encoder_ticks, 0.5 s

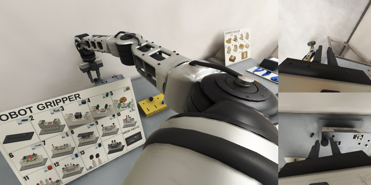R joints 90 29 -101 31 -80 84 -165, 606 -362 134, 0 0 -100, -23 -97 0, 33. L joints 110 84 -99 92 -88 101 -106, 379 500 233, -1 0 -100, 92 -40 -1, 18. Torso joints 472. Base. Head -55 41. Camera 88 -69 503, 43 -61 -66, -82 -57 0
3068,2382,896,2405,1137,3003,168,33,3298,3008,916,3091,1050,3192,841,18,472,0,0,2048,1423,2518

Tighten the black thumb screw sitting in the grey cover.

3069,2383,895,2406,1137,3002,230,0,3298,3008,916,3092,1050,3192,841,18,472,0,0,2048,1423,2518
